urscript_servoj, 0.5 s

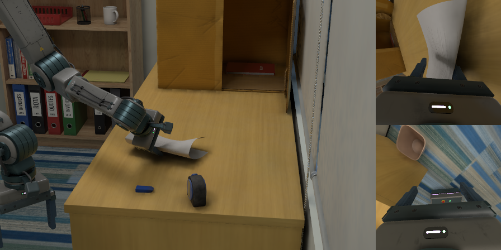R joints 59 -24 4 -13 -66 26, 692 69 39, 0 0 -100, 0 -100 0, 110. L joints 14 21 71 -27 -98 14, 479 585 41, -28 70 -66, 25 -61 -75, 60. Torso joints 842. Camera 1751 -306 720, -73 57 -37, 61 79 0
servoj([1.0282, -0.4109, 0.0755, -0.2281, -1.1510, 0.4517]) # right
rq_move(0) # right
servoj([0.2386, 0.3712, 1.2384, -0.4643, -1.7147, 0.2367]) # left
rq_move(115) # left
set_torso([0.842])

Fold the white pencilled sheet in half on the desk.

servoj([1.0354, -0.4106, 0.0615, -0.2259, -1.1437, 0.4534]) # right
servoj([0.1855, 0.5281, 1.3706, 0.0835, -1.6987, 0.2536]) # left
rq_move(37) # left
